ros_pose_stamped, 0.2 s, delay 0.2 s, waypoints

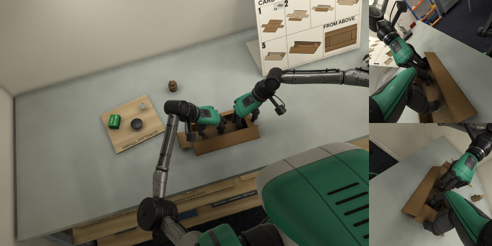R 491 -101 17, -3 -11 -99, 15 98 -11, 25, tips 14 25 125, 24 64 124, 6 66 124, -10 41 58, -22 41 53. L 509 36 22, 0 0 -100, 15 99 0, 46, tips 15 -17 124, 23 -78 125, 6 -78 125, -10 -41 63, -22 -40 57. Base. Camera -3 251 1082, 48 -12 -87, -39 -91 -10
right_pose: {position: {x: 0.4910, y: -0.1014, z: 0.0169}, orientation: {x: -0.075, y: -0.996, z: 0.054, w: 0.009}}
right_gripper: {position: 0.0251}
right_thumb: {thumb_x: 0.0144, thumb_y: 0.0247, thumb_z: 0.1245}
right_index: {index_x: 0.0237, index_y: 0.0639, index_z: 0.1241}
right_middle: {middle_x: 0.0064, middle_y: 0.0657, middle_z: 0.1241}
right_ring: {ring_x: -0.0096, ring_y: 0.0410, ring_z: 0.0580}
right_little: {little_x: -0.0219, little_y: 0.0406, little_z: 0.0529}
left_pose: {position: {x: 0.5090, y: 0.0361, z: 0.0217}, orientation: {x: 0.076, y: 0.997, z: 0.000, w: 0.001}}
left_gripper: {position: 0.0461}
left_thumb: {thumb_x: 0.0150, thumb_y: -0.0165, thumb_z: 0.1242}
left_index: {index_x: 0.0234, index_y: -0.0776, index_z: 0.1251}
left_middle: {middle_x: 0.0061, middle_y: -0.0778, middle_z: 0.1248}
left_ring: {ring_x: -0.0097, ring_y: -0.0411, ring_z: 0.0630}
left_little: {little_x: -0.0217, little_y: -0.0400, little_z: 0.0574}
base: {forward: 0.0000, left: 0.0000, turn_left: 0.000}

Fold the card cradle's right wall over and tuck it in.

right_pose: {position: {x: 0.4914, y: -0.1009, z: 0.0080}, orientation: {x: -0.074, y: -0.996, z: 0.054, w: 0.011}}
right_gripper: {position: 0.0272}
right_thumb: {thumb_x: 0.0154, thumb_y: 0.0294, thumb_z: 0.1236}
right_index: {index_x: 0.0246, index_y: 0.0728, index_z: 0.1261}
right_middle: {middle_x: 0.0074, middle_y: 0.0728, middle_z: 0.1261}
right_ring: {ring_x: -0.0096, ring_y: 0.0410, ring_z: 0.0582}
right_little: {little_x: -0.0212, little_y: 0.0407, little_z: 0.0525}
left_pose: {position: {x: 0.5164, y: 0.0714, z: 0.0732}, orientation: {x: 0.077, y: 0.997, z: 0.002, w: 0.000}}
left_gripper: {position: 0.0478}
left_thumb: {thumb_x: 0.0146, thumb_y: -0.0154, thumb_z: 0.1243}
left_index: {index_x: 0.0234, index_y: -0.0781, index_z: 0.1251}
left_middle: {middle_x: 0.0061, middle_y: -0.0784, middle_z: 0.1247}
left_ring: {ring_x: -0.0097, ring_y: -0.0401, ring_z: 0.0653}
left_little: {little_x: -0.0208, little_y: -0.0390, little_z: 0.0595}
base: {forward: 0.0002, left: -0.0001, turn_left: 0.001}
